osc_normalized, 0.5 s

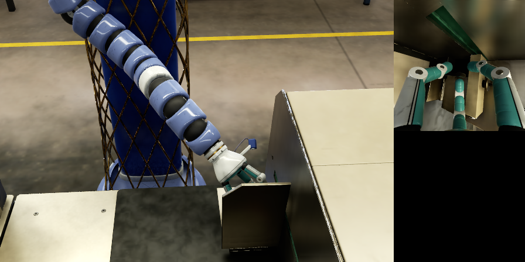R 768 351 998, 58 64 -50, 78 -26 57, 32, tips 0 -23 147, 21 13 146, -21 13 146. Camera 1493 157 1869, -75 4 -66, 5 100 -1

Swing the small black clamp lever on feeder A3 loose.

[0.020, -0.007, 0.011, 0.015, 0.015, -0.017, 0.76, 0.000, 0.045, 0.000, -0.029, -0.016, 0.000, 0.033, -0.016, 0.000]
